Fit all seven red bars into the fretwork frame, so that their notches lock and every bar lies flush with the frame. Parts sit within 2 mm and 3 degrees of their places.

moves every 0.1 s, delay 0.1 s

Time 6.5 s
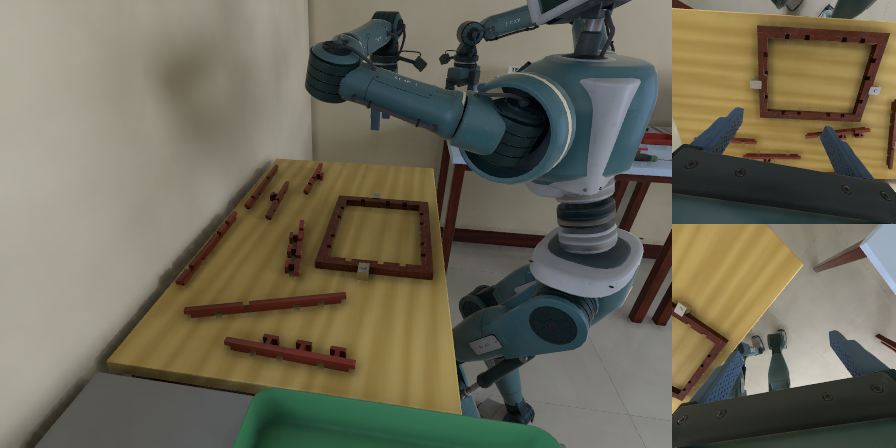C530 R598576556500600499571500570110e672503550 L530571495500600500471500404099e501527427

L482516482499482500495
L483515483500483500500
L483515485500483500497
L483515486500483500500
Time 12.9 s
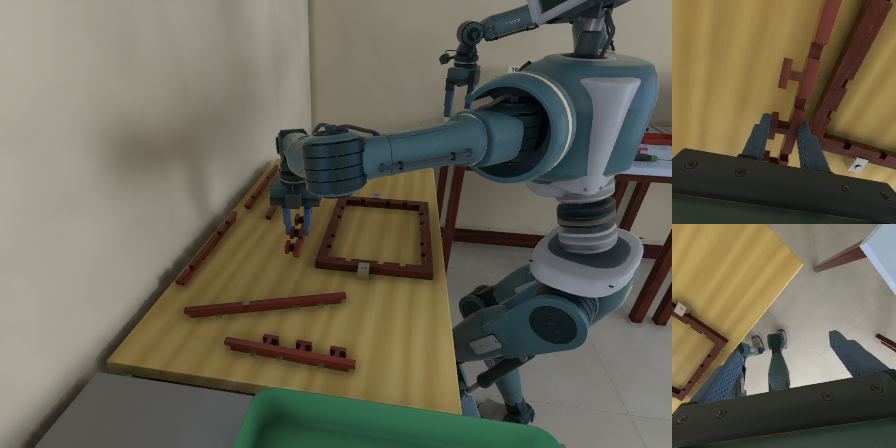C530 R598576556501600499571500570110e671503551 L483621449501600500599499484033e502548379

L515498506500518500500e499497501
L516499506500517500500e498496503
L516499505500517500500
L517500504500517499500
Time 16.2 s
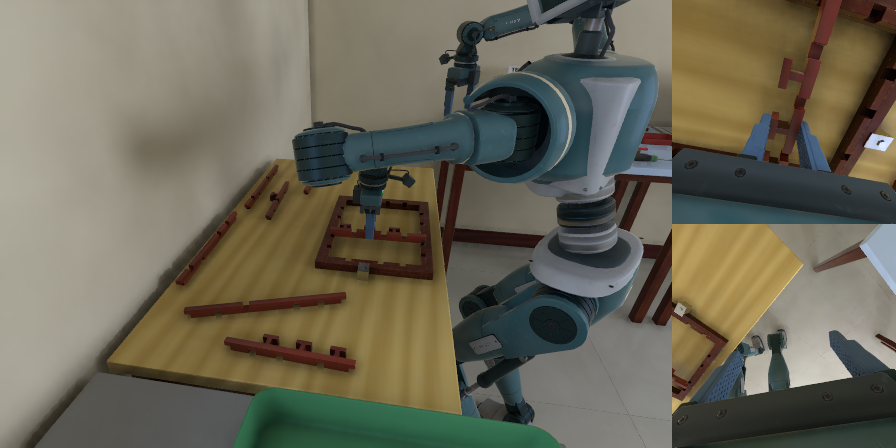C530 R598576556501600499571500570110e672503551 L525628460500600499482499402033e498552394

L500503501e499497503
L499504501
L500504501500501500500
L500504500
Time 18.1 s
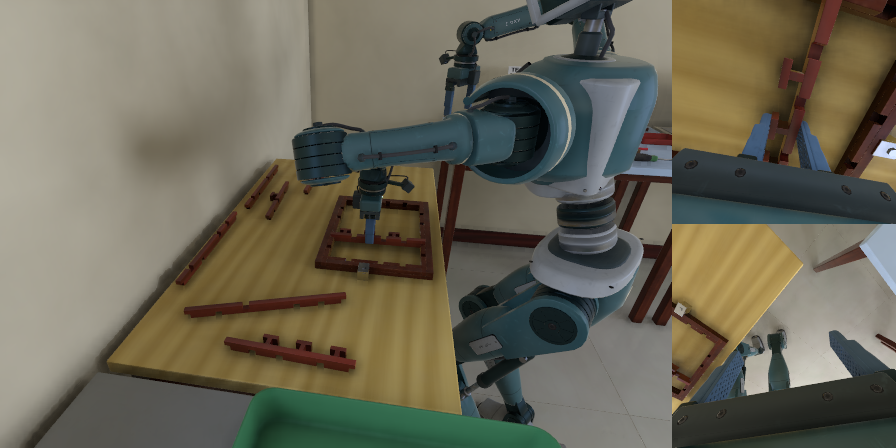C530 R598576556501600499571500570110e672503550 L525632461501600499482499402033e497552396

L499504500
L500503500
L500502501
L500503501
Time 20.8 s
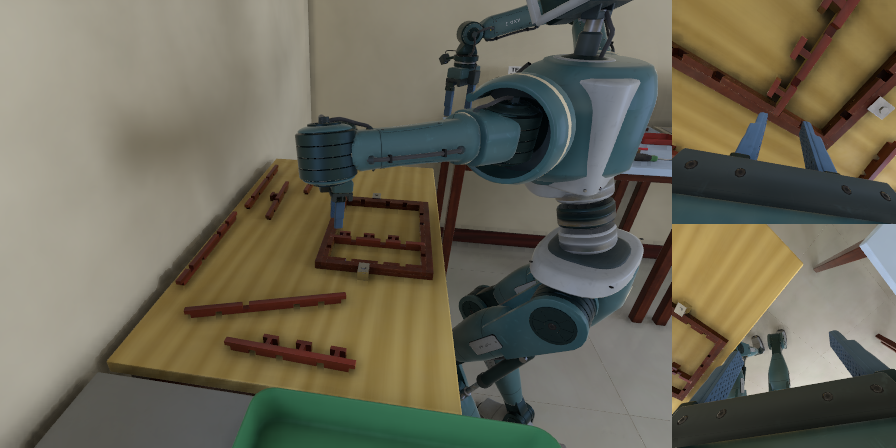C530 R598576556501600499571500570110e672503550 L500619459495600501523502403042e500548386

L465500498502483503497
L465499499502483503500
L466498498502482502500
L466498497502482502500
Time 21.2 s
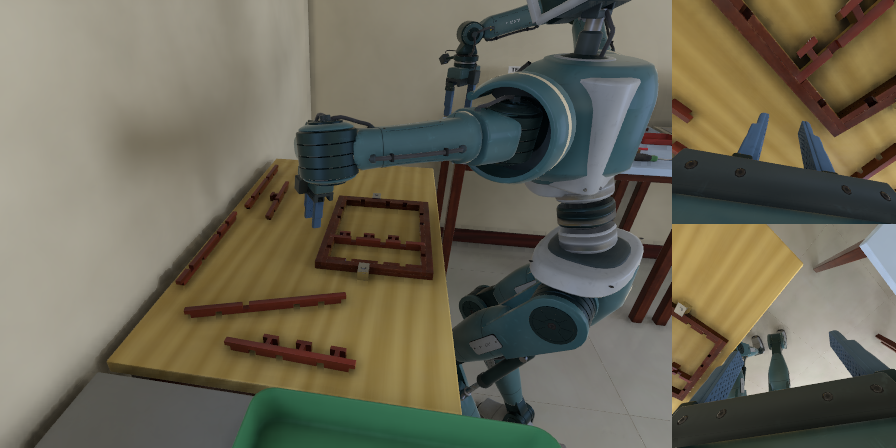C530 R598576556500600499571500570110e672503550 L485619459491600502546506412039e500547385

L466498496502483502497
L465499497503483503500
L465499497503483503500
L465499497503483502500
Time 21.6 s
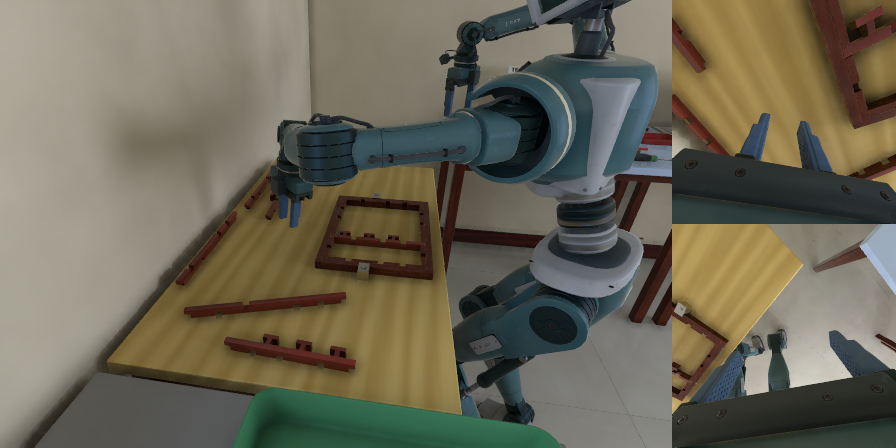C530 R598576556501600499571500570110e672503550 L470618457487599503567511427036e499547386

L465498497503483502496
L465499497503483503500
L465499498503483503500
L464499498503483502500
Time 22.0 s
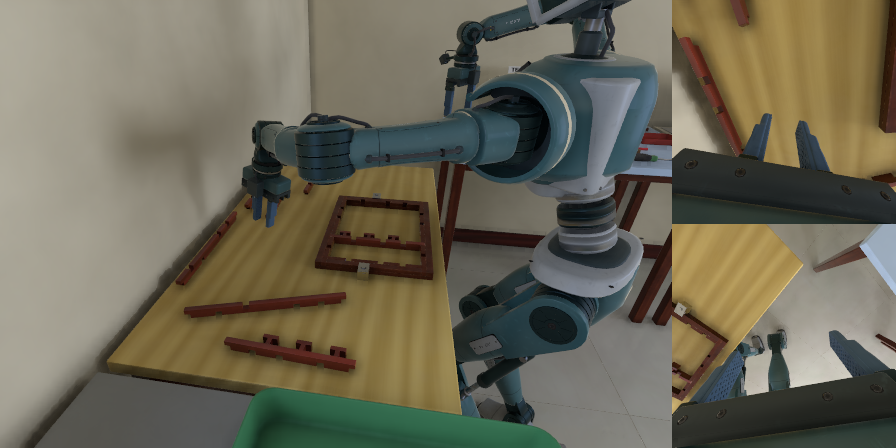C530 R598576556500600499571500570110e672503550 L456618456484599503583515446032e498548390

L464499498504483502497
L464499499504483502500
L463500501504484502500
L466503501503487502500
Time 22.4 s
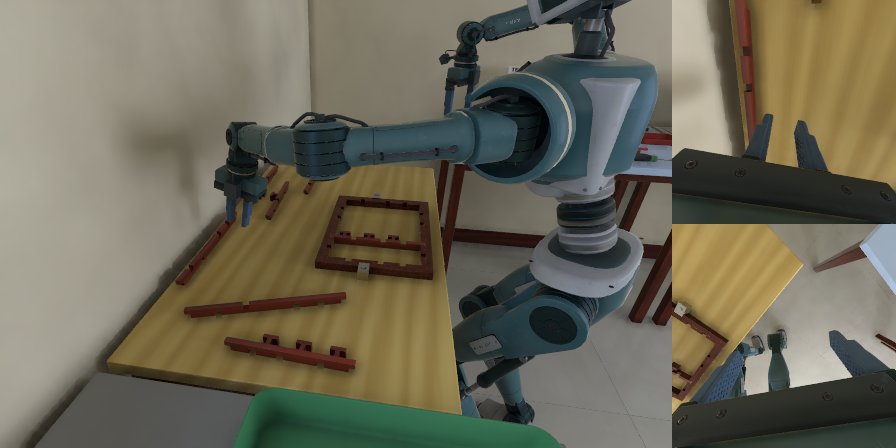C530 R598576555500600499571500570110e672503550 L438618456481598504594520472029e497549398

L471507500502491502500
L478508499501494502500
L484507499501497501500
L491504500
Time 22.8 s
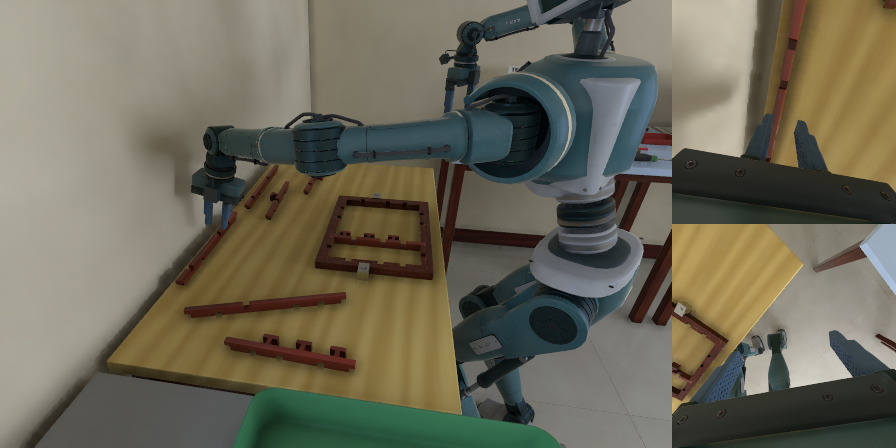C530 R598576556501600499571500570110e672503550 L429620456479598505596522482029e496552406

hold
hold
hold
hold
hold
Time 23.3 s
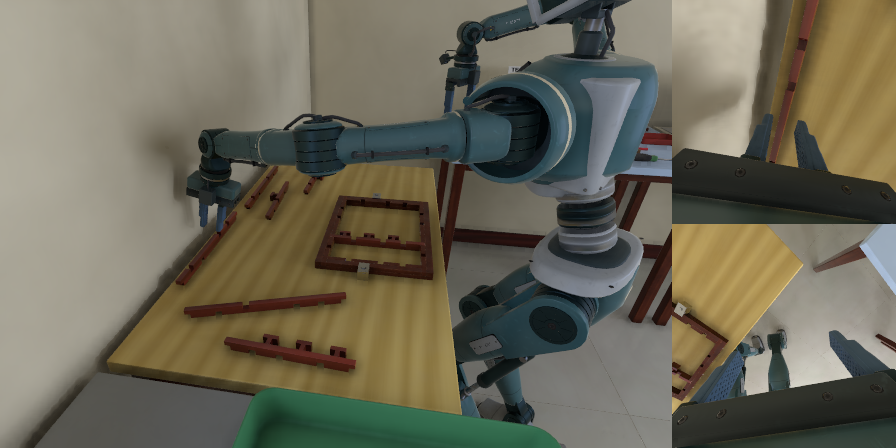C530 R598576556501600499571500570110e672503550 L428621456478598505596522482029e496552406

L500502500
L500505499
L500507499500499500497
L499506500
L499505500
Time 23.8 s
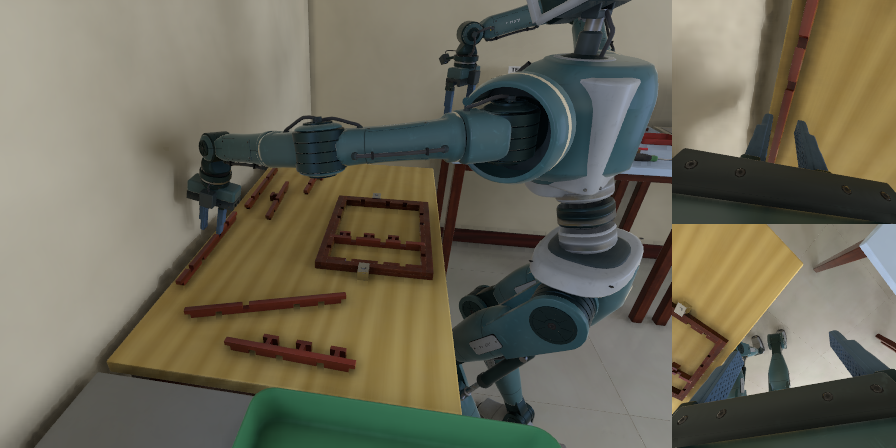C530 R598576556501600499571500570110e672503550 L428623456478598505596522483026e496553407

L499505500
L499506500
L499506500
L499506500
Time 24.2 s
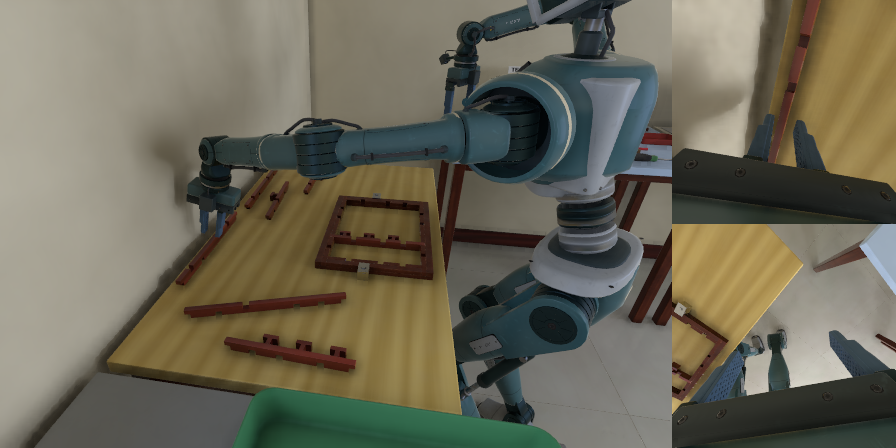C530 R598576556501600499571500570110e672503550 L427626456478598505596522483026e496555408

L499505500
L499505500
L499506500
L499506501
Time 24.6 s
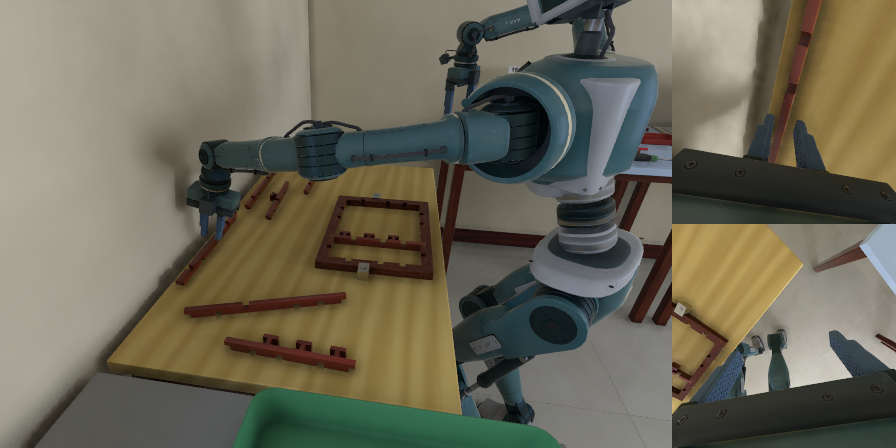C530 R598576556501600499571500570110e672503550 L427628456478598505596522483026e497556409

L499506501
L499506500
L499506499
L499506499
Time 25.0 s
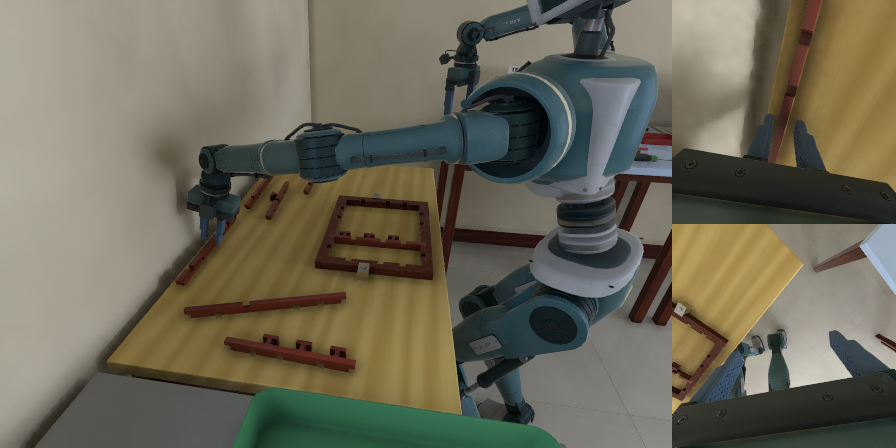C530 R598576556501600499571500570110e672503550 L426630456478598505596522483026e497557410

L499506499
L499506499
L499506499
L499506499
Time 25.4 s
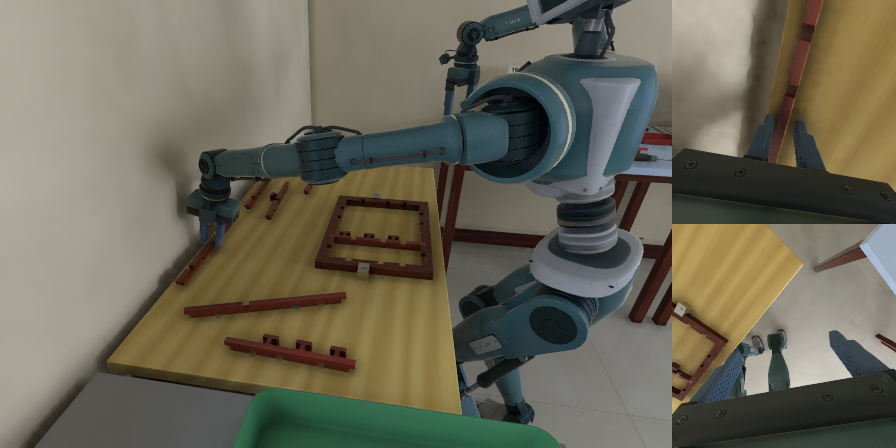C530 R598576556501600499571500570110e672503550 L426633455478598505596522483026e497559411

L499504500
L499502500
hold
hold
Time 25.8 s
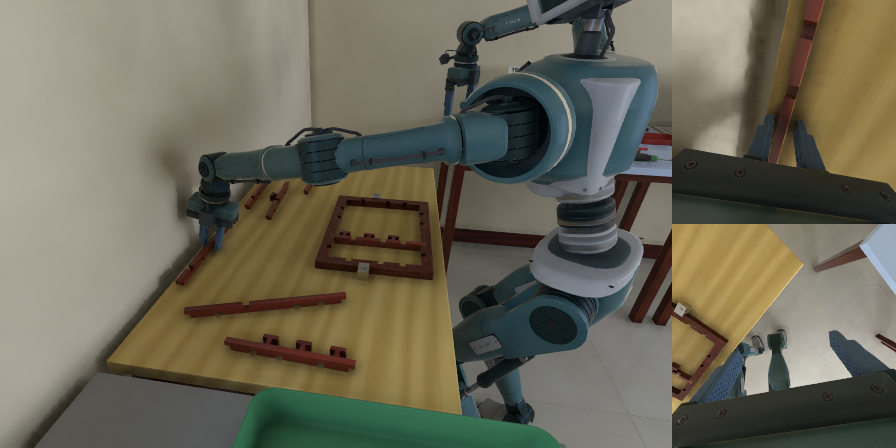C530 R598576556501600499571500570110e672503550 L426634455478598505596522483026e497559412

L500500500500500500474
hold
hold
hold
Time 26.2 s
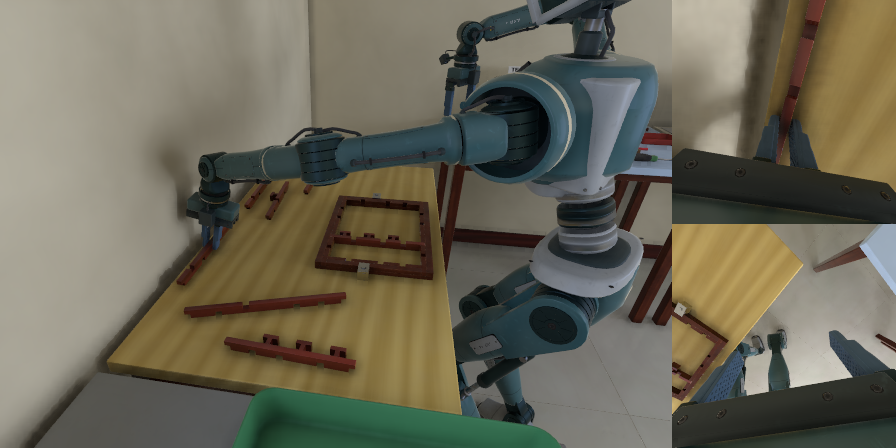C530 R598576556501600499571500570110e672503550 L426634455478598505596522483012e497559412

hold
hold
L501494500
L503488500
L506481499e498486486
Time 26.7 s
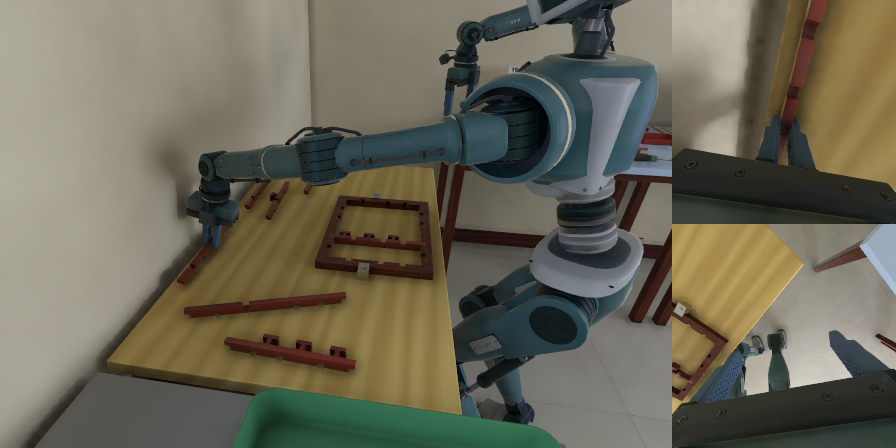C530 R598576556501600499571500570110e672503550 L426631455478597505596522483011e497558410

L509477499e498484483
L516478502499500499500e500484482
L524482505499500498500
L531489507500500498500
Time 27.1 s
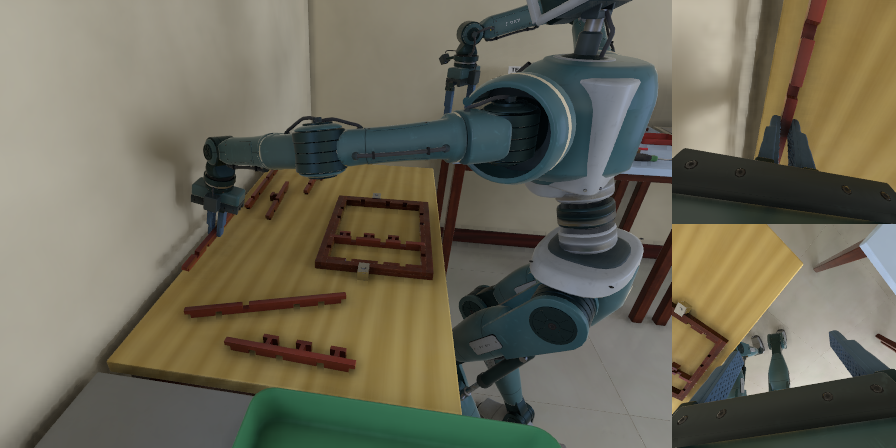C530 R598576556501600499571500570110e672503550 L433623456479598504596521483011e496551403

L535496507500500497500
L537499507499500497500
L537499507499500496500
L538498509500500496500
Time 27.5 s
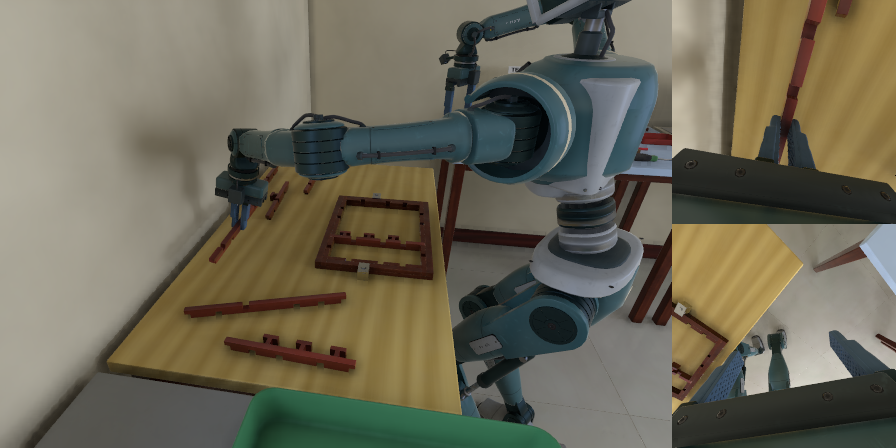C530 R598576556501600499571500570110e672503550 L450622459483599503597517483011e497550396

L539498510500500497500
L540499510499500497500
L540500509499500497500
L539500508500500496500
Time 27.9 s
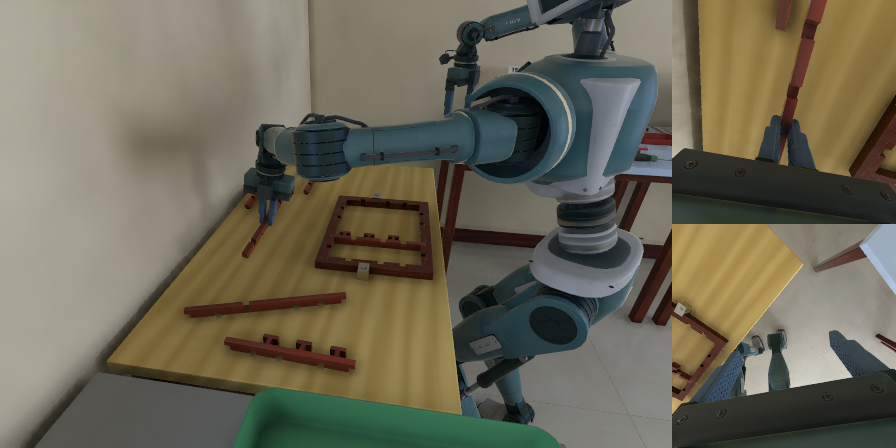C530 R598576556501600499571500570110e672503550 L467621463487599502598513483011e498549393

L539500508500500496500e500496498
L539499508499500497500
L539499508499501497500
L539499507500501497500
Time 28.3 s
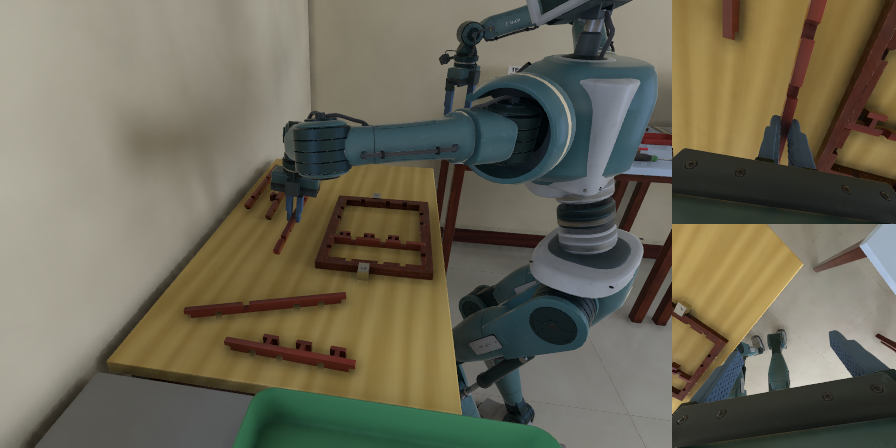C530 R598576556501600499571500570110e672503550 L481621466491600502598509482011e498548393

L539499508500500496500
L538499508499500496500
L538500508499500497500
L538500508499500497500
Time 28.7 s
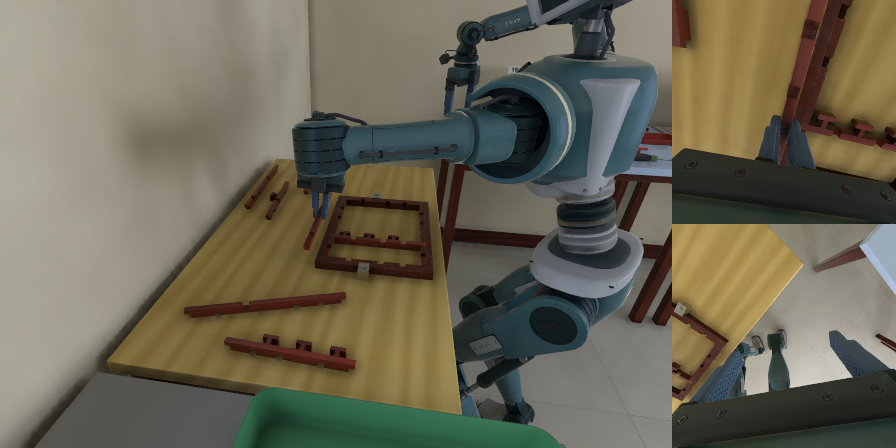C530 R598576556501600499571500570110e672503550 L500621469496600501598504482011e497549396

L538499509500500497500
L536501508500500497500
L532505507500500497500e498500513
L524511505
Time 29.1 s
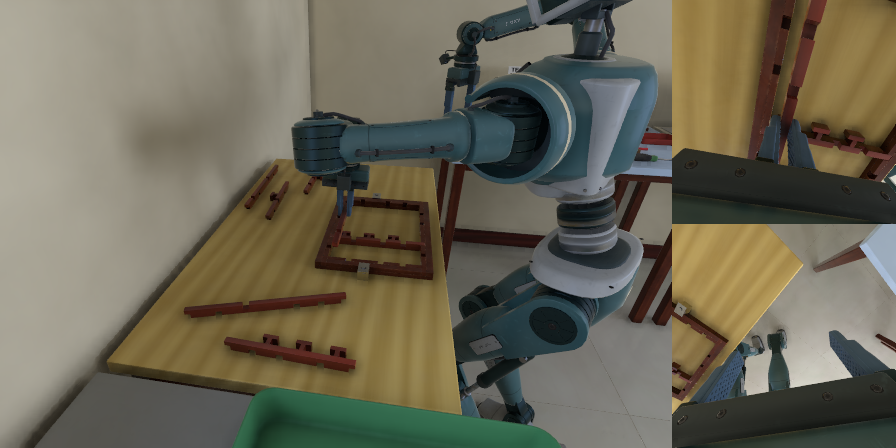C530 R598576556501600499571500570110e672503550 L514622473500600501598500482011e496549401

L516514503
L509514502500500499500
L504512502
hold
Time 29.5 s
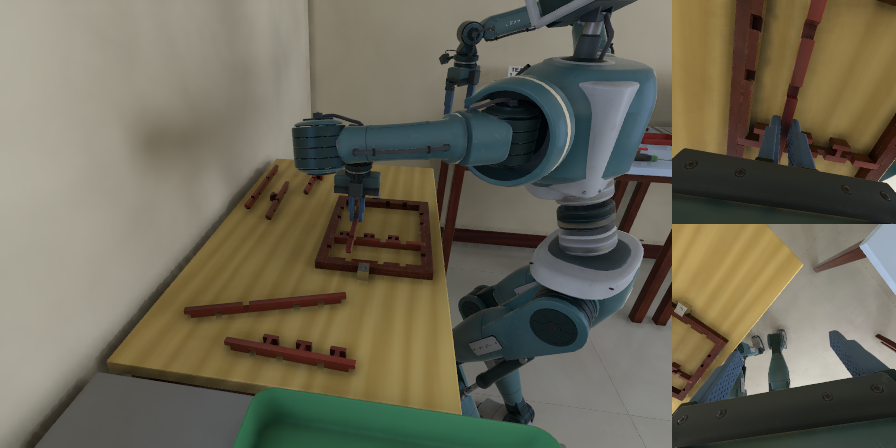C530 R598576556500600499571500570110e672504550 L518627473501600500598499482011e496552404

L500502500
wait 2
L500501500
L500502500500501500500
L501504500
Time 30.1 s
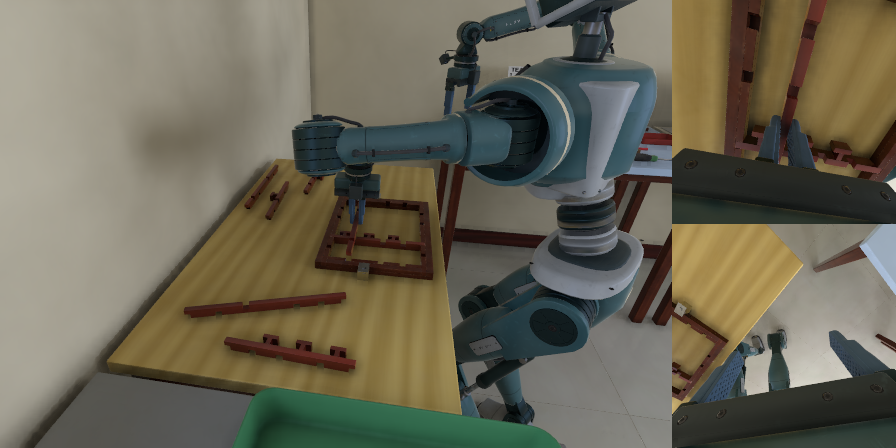C530 R598576556501600499571500570110e672504550 L518628473501600501598499482011e496552404

L501505500
L501505499
L500505499
L501506499
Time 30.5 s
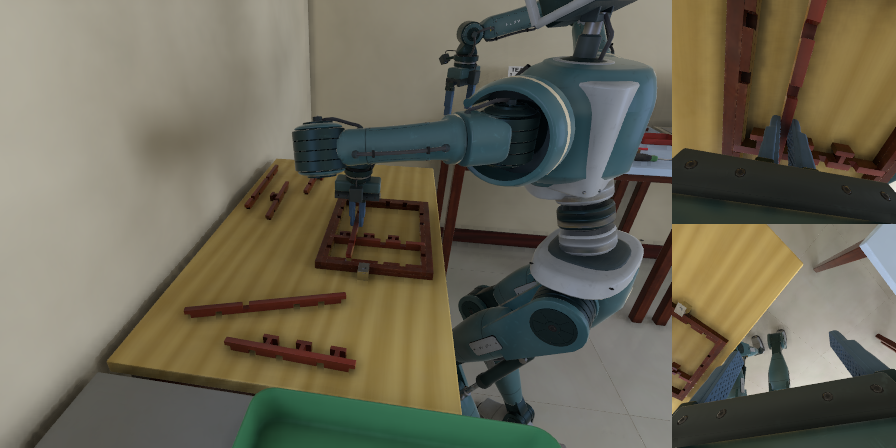C530 R598576556501600499571500570110e672504550 L518630473501600501598499482011e496553404

L501505500
hold
hold
hold
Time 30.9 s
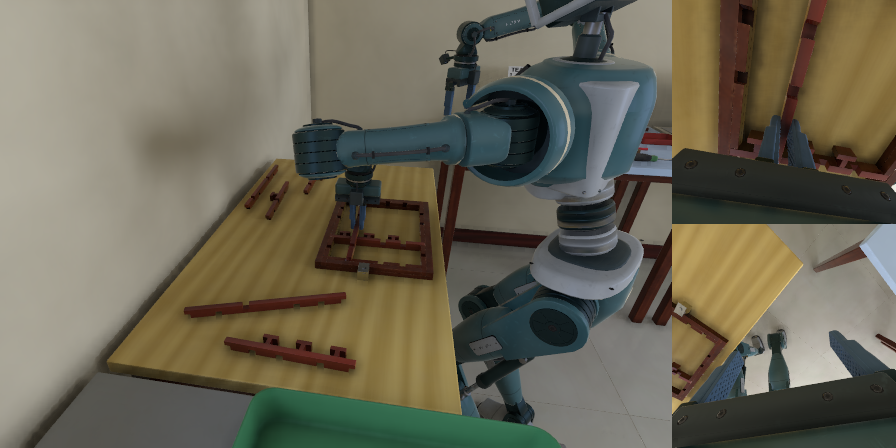C530 R598576556501600499571500570110e672504550 L518632473501600501598499482011e496554405

hold
L499500500
L498501500
hold
L499501500
L499502500
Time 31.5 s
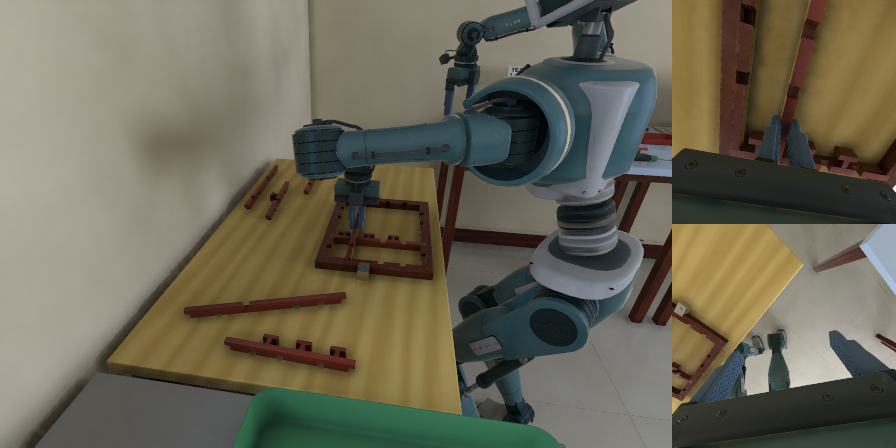C530 R598576556501600499571500570110e672504550 L518632473501600500598499482011e496554405

hold
L500503500500500500500
L500503500
L500504500
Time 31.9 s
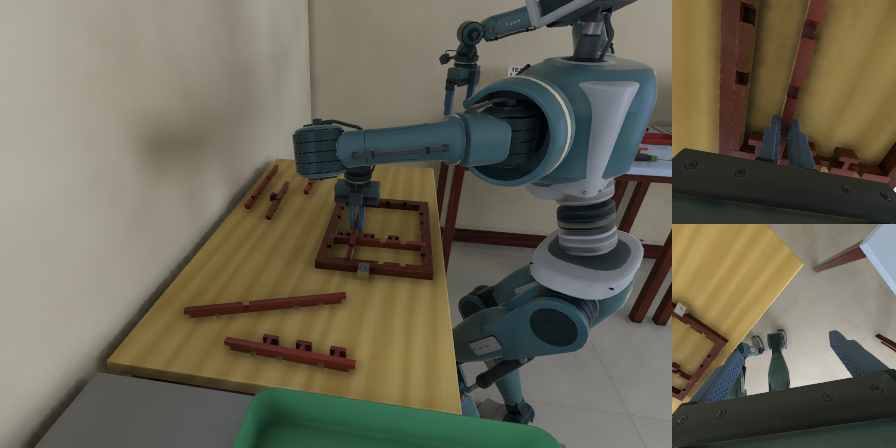C530 R598576556501600499571500570110e672504550 L518633473501600500598499482011e496554406

L500503500
L500503501
L500503501
L500503500
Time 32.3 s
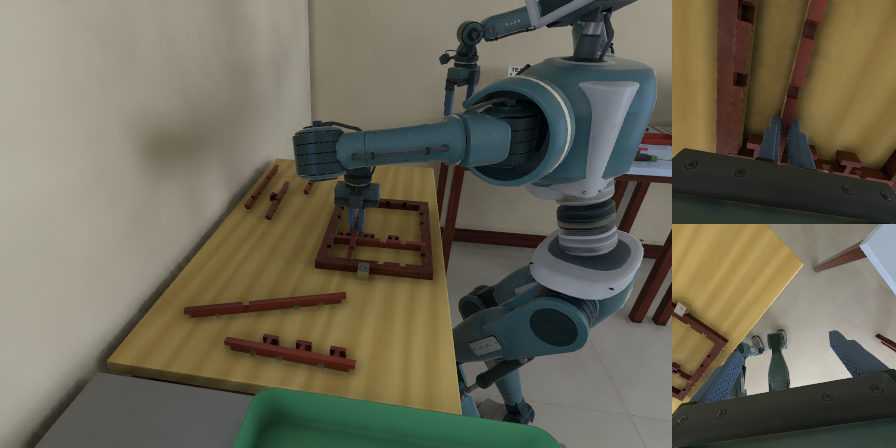C530 R598576555500600499571500570110e672504550 L518634473501600501598499482011e496555405

L500503500
hold
hold
L500500500
hold
hold
L500500500500500500500
hold
hold
L501501500
hold
L501503500
L501504499
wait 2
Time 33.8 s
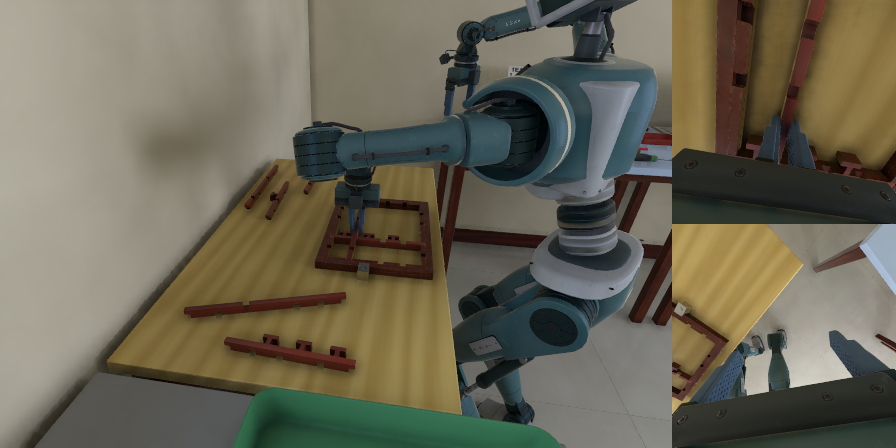C530 R598576556500600499571500570110e672504550 L518634473500600501598500482011e496555405

L500503499
L500503499499500499515
hold
L500501499500500500500
hold
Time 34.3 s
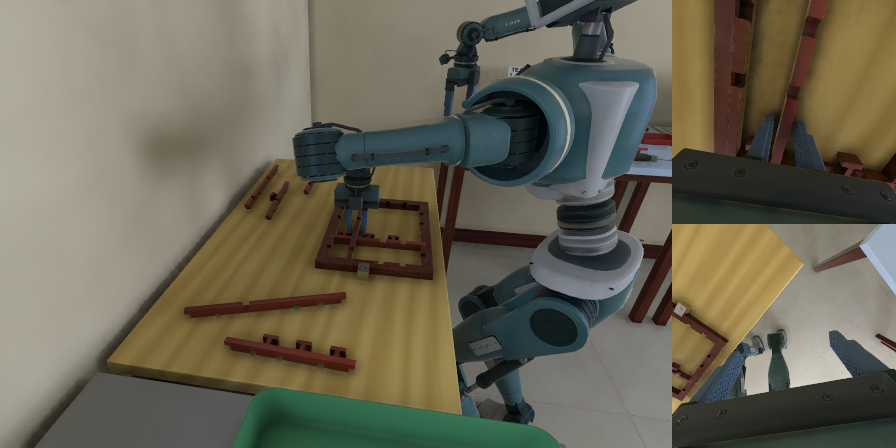C530 R598576556501600499571500570110e672504550 L518635473501600500598499482026e496555406

L500498500
L500493501
L500486501
L500478500500500500503
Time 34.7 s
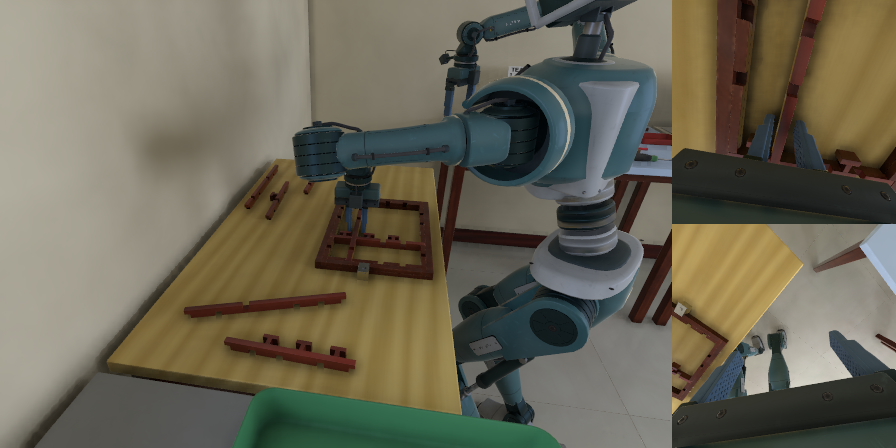C530 R598576556501600499571500570110e672504550 L518632473501600500598499482026e496554405

L500471500500500500506
L501462501
L500456501
L499454500
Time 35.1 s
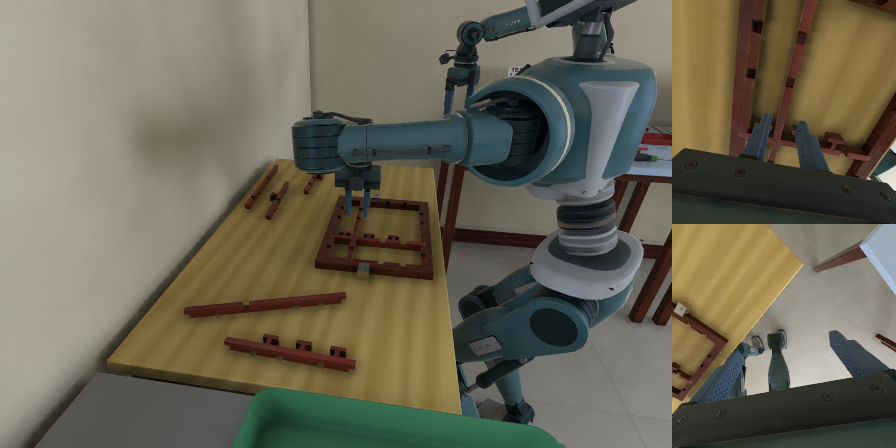C530 R598576556501600499571500570110e672504550 L518617473501600500598499482032e496548403

L499455500e501480497
L500458500
L502463500500500500503
L502471499
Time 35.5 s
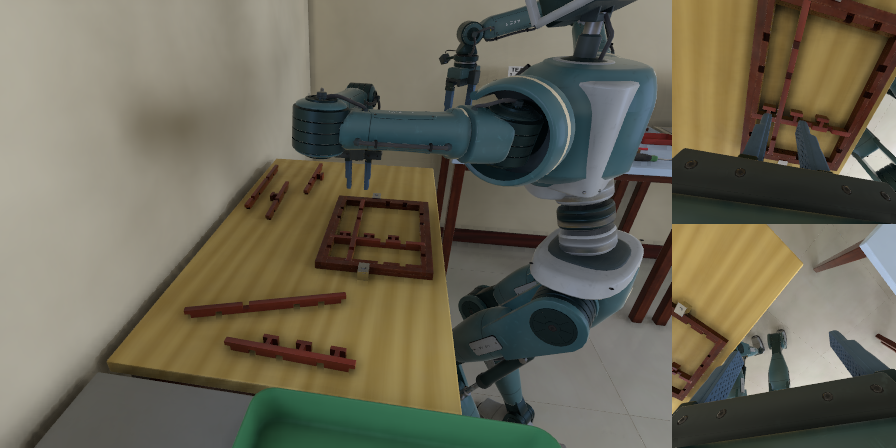C530 R598576556501600499571500570110e672504550 L518599473501600501598499482032e497541401

L501479499
L501489500
hold
hold
